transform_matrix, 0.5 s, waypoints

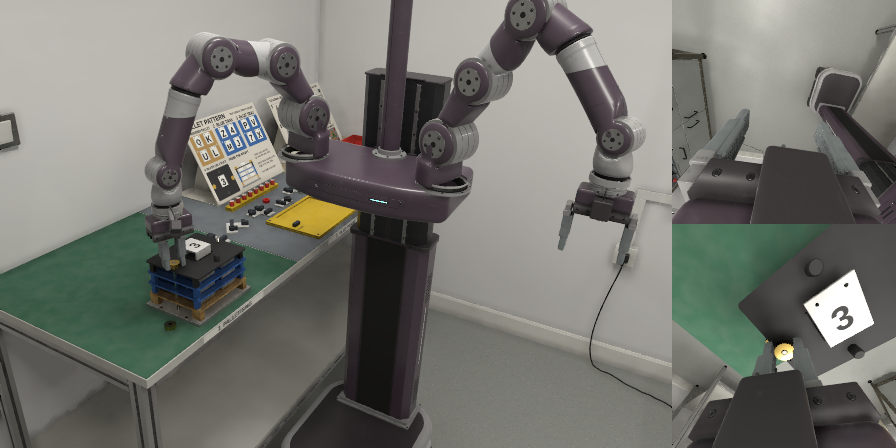R 405 -332 144, -2 1 -100, -91 42 2, 27. L 174 529 324, 0 0 -100, 0 -100 0, 94. Base. Camera 1266 546 817, -80 -42 -43, -48 88 4
right matrix: -0.422 -0.907 -0.019 0.405 -0.907 0.422 0.005 -0.332 0.003 0.019 -1.000 0.144; gripper: 0.027
left matrix: 1.000 0.000 -0.001 0.174 0.000 -1.000 -0.001 0.529 -0.001 0.001 -1.000 0.324; gripper: 0.094
base: 0.000 0.000 0.000

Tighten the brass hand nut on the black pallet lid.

right matrix: -0.776 -0.630 -0.014 0.405 -0.630 0.776 0.011 -0.332 0.004 0.018 -1.000 0.144; gripper: 0.022
left matrix: 1.000 0.000 0.000 0.174 0.000 -1.000 -0.002 0.528 0.000 0.002 -1.000 0.324
